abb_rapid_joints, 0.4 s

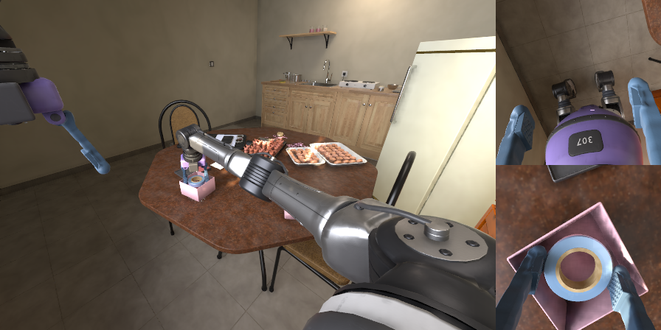R joints 74 25 -47 35 45 -84 37, 712 -420 62, 22 -13 -97, -57 -82 -2, 67. L joints 112 -1 -74 69 106 -111 76, 443 -51 352, 0 0 -100, 0 -100 0, 100. Torso joints 156. Camera 102 -67 493, 60 -65 -48, -74 -68 0
T_ROB_R: MoveAbsJ [73.8,25.2,-47.4,34.8,44.8,-84.1,36.6], vmax, fine, tool0;
T_ROB_R: g_MoveTo 67.2;
T_ROB_L: MoveAbsJ [111.8,-1.3,-74.2,69.0,106.1,-111.1,76.5], vmax, fine, tool0;
T_ROB_L: g_MoveTo 100.0;
Set_torso [155.7];

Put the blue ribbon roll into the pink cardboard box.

T_ROB_R: MoveAbsJ [71.4,24.1,-47.2,32.1,44.2,-80.1,36.2], vmax, fine, tool0;
T_ROB_R: g_MoveTo 57.8;
